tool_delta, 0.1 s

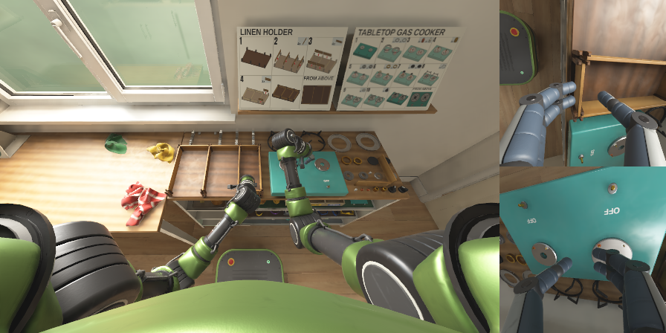R 259 705 461, 24 96 11, -97 24 4, 30, tips 0 -24 146, 12 23 147, -12 23 147. L -11 763 342, 0 96 27, 0 -27 96, 32, tips 0 31 146, 12 -18 147, -12 -18 146. Base. Head 0 58. Camera 1639, 0 85 53, 100 0 0

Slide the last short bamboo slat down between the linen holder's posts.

R500499506503513496501t500500500i500500500m500500500 L484492529500500500499t500501500i500499500m500500500 B500500500
